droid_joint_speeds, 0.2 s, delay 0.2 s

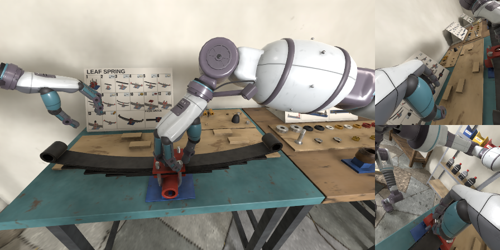R joints 132 43 -82 118 125 -72 -45, 541 -4 119, 0 0 -100, -48 88 0, 9, tips 19 40 152, 30 69 154, 6 69 154. L joints -22 106 70 110 116 -46 -20, 718 298 170, 17 -20 -97, -63 73 -26, 57, tips 21 -19 153, 30 -97 155, 6 -96 155. Torso joints 268. Base. Head -4 31. Camera 271 -6 390, 85 -6 -52, -7 -100 0

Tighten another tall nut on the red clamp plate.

[0.00, 0.00, 0.00, 0.01, 0.00, 0.00, 0.00, 0.78, 0.000, 0.000, 0.000, 0.000, 0.031, 0.004, 0.000, 0.017, 0.005, 0.00, 0.00, 0.00, 0.01, 0.00, 0.00, 0.01, 0.52, 0.000, 0.000, 0.000, 0.000, 0.000, 0.000, 0.000, 0.000, 0.000, 0.000, 0.000, 0.000, 0.00, 0.00, 0.00]
